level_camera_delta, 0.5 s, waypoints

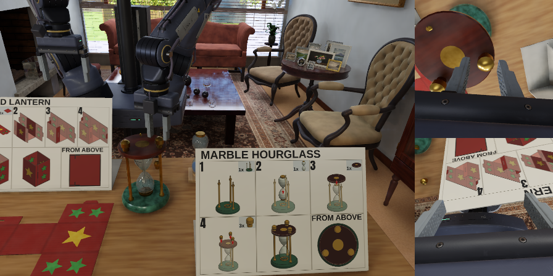R -412 267 878, 0 100 0, -100 0 2, 110. L -123 378 740, 0 100 0, 94 0 -33, 38. Base. Camera 615, 2 46 89, 100 -3 0

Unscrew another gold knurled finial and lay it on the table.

R500500500 L502525498500496500500 B500500500
